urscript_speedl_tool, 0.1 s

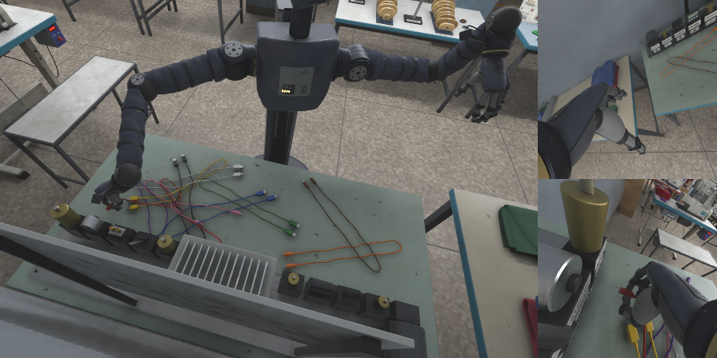R -513 833 435, -11 97 -23, -91 0 42, 2, tips 18 34 106, 19 57 107, 7 45 63, -10 43 56, -22 42 51. L 641 487 637, 0 100 0, -6 0 100, 96, tips 15 12 123, 21 -106 124, 4 -106 125, -13 -107 122, -28 -104 102. Base. Camera 862, 4 82 57, 100 -5 0

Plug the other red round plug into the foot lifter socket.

speedl(in_tool([0.003, 0.024, 0.001, 0.00, 0.00, 0.00]), a=5) # right
rq_move(254) # right
set_thumb([0.000, 0.000, 0.000]) # right
set_index([0.000, 0.000, 0.000]) # right
set_middle([0.000, 0.000, 0.000]) # right
set_ring([0.000, 0.000, 0.000]) # right
set_little([0.000, 0.000, 0.000]) # right
speedl(in_tool([0.000, 0.000, 0.000, 0.00, 0.00, 0.00]), a=5) # left
rq_move(0) # left
set_thumb([0.000, 0.000, 0.000]) # left
set_index([0.000, 0.000, 0.000]) # left
set_middle([0.000, 0.000, 0.000]) # left
set_ring([0.000, 0.000, 0.000]) # left
set_little([0.000, 0.000, 0.000]) # left
set_base([0.000, 0.000, 0.00])
